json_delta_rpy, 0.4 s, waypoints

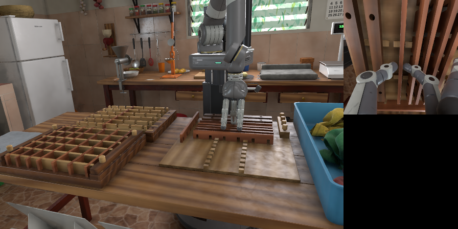R 379 262 55, 0 0 -100, 96 26 0, 13, tips 0 -20 176, 30 124 157, 0 16 178, -30 125 157. Base. Camera 1355 626 418, -78 -55 -30, -56 82 -6

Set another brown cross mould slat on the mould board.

{"arm": {"position": {"x": -0.1, "y": -0.1, "z": -1.5}, "rotation": {"roll": -0.2, "pitch": -0.1, "yaw": -0.8}, "grip": 0.09, "thumb": {"thumb_x": 0.0, "thumb_y": 1.9, "thumb_z": 0.0}, "index": {"index_x": 0.0, "index_y": 0.5, "index_z": 0.6}, "middle": {"middle_x": 0.0, "middle_y": 1.2, "middle_z": 0.7}, "ring": {"ring_x": 0.0, "ring_y": 0.2, "ring_z": 0.3}}, "base": {"forward": 0.1, "left": 0.0, "turn_left": 0.0}}
